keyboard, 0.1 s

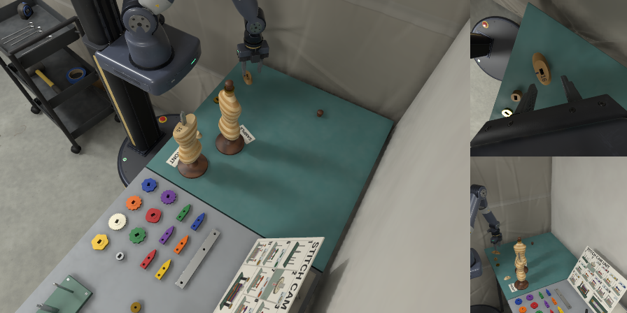R 71 932 976, 0 100 0, 97 0 23, 51. Base. Camera 986, 1 85 53, 100 -1 0

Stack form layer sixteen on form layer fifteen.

B -8 3 0.1
